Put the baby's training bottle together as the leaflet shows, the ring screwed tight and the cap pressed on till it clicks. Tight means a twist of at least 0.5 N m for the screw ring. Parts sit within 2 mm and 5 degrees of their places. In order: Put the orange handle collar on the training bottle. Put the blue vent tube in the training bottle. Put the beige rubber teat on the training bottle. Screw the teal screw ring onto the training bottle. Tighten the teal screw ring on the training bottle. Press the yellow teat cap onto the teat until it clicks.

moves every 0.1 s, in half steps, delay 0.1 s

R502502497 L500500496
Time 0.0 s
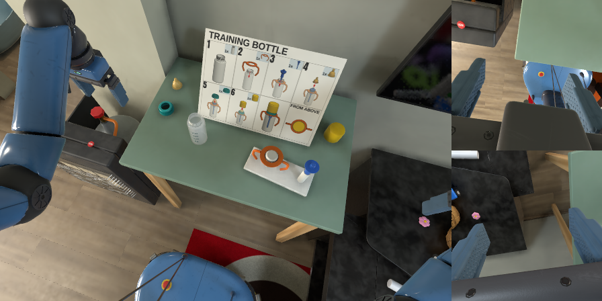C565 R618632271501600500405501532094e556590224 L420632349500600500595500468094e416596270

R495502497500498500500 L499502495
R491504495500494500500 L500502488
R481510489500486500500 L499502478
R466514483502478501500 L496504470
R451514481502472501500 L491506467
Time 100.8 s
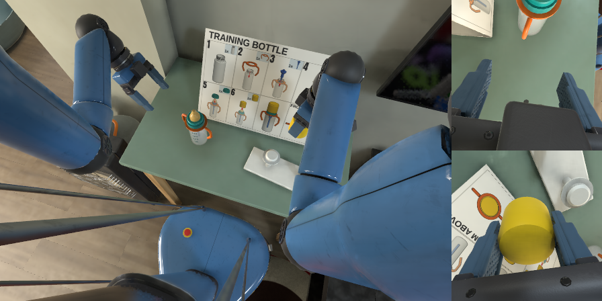C565 R550648337493599507432501427056e535606255 L447652363549584478459500409079e432605296

R428492509500508500500
R429492508499508502500
R428492509501508503500
R428494509502508501500
R430490510502510501500
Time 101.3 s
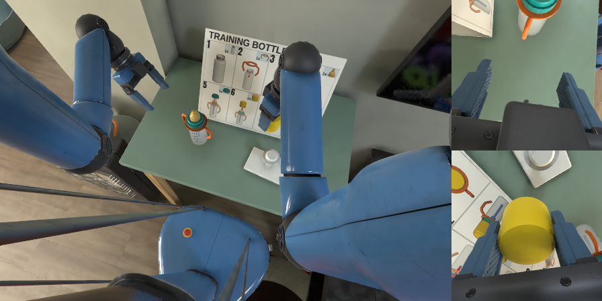C565 R529645340494599508426501433056e535606256 L447652363549584478459500409079e432605296

R430488513501510503500
R429488515499508502500
R428488514499508502500
R427490511501508503500
R428492509502508501500
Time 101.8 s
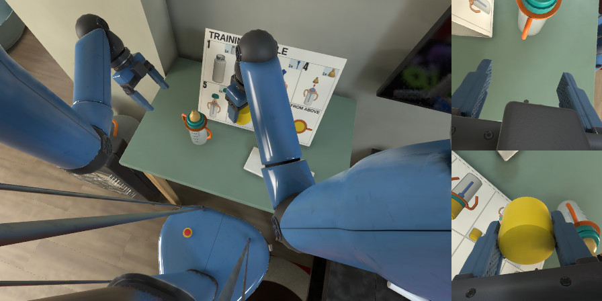C565 R508642344494599509420501439056e533605262 L447652363549584478459500409079e432605296

R428494509500508500500
R428496509499506502500
R430498510501504503500
R430500513502504501500
R434502511500504500500
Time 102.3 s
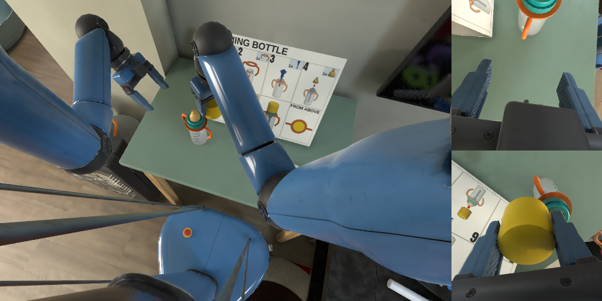C565 R488641348495599509417501445056e527604270 L447652363549584478459500409079e432605296

R441500510500504500500
R457498507
R473500503501502503500
R489506499
R501512498
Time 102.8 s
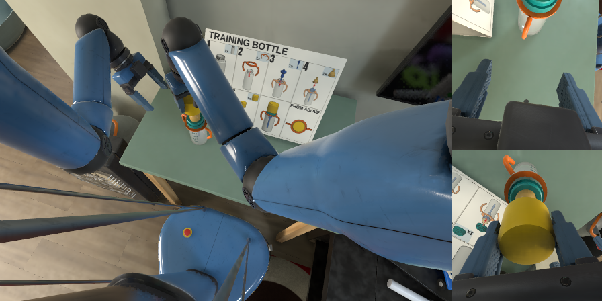C565 R475641350495599509415501447056e521601277 L447652363550584478459500409079e432605296

R504522498
R504530498
R502532497
R499532497
R499524497
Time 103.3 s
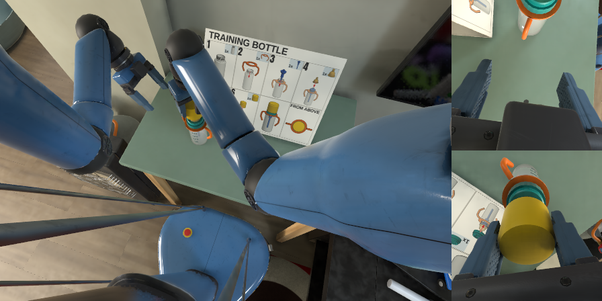C565 R475648350495599509415500447056e521602276 L447652363549584478459500409079e432605296

R501514498
hold
R502502497
R502502497
hold
hold
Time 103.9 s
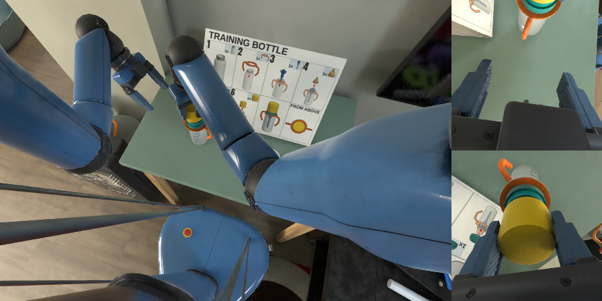C565 R475650351495599509415500447056e521602276 L447652363549584478459500409079e432605296

hold
R503502495
R503504495
R503506495
R503506495
R503508495
R503508495
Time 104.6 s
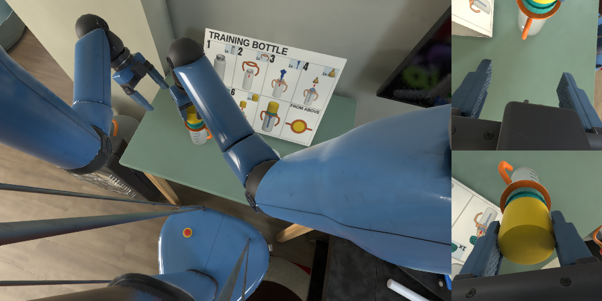C565 R475651350495599509415500447056e522602275 L447652363549584478459500409079e432605296

R502508497
R502506497
R501504498
hold
hold
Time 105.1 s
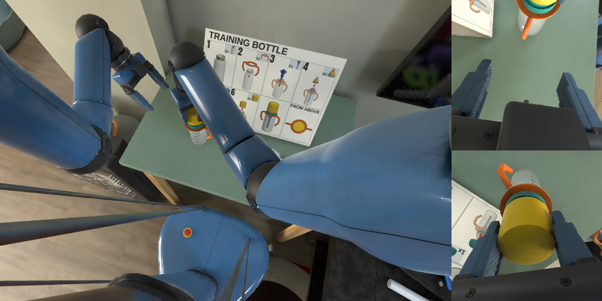C565 R475653350495599509415500447056e522602275 L447652363549584478459500409079e432605296

R502502497
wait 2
R503502499
hold
R501506498
R501508498
R501510498
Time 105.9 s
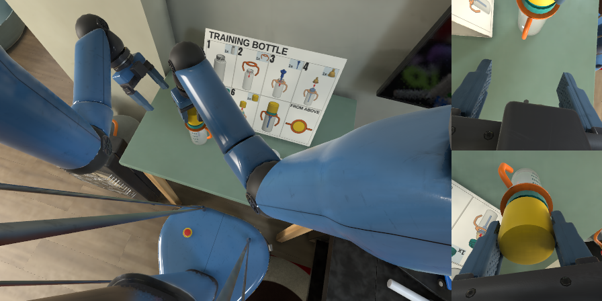C565 R475653350494599509415500447056e522602275 L447652363549584478459500409079e432605296

R501510498
R501508498
R501510498
R501512498
hold
